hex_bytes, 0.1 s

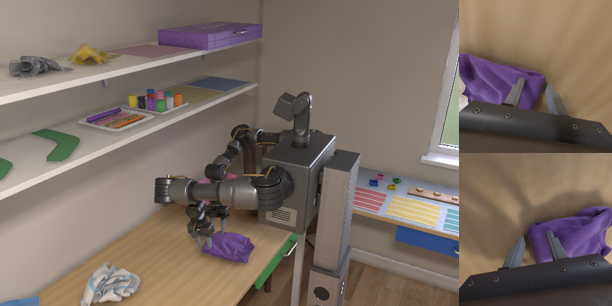R -39 1111 1713, 3 98 -20, 91 -11 -40, 44. L -95 1110 1592, 17 98 12, -91 11 41, 43. Base. Camera 1152, 1 38 92, 100 -2 0

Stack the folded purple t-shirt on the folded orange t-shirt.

8077FF83580080080099880D80F8408008008009B3800800800
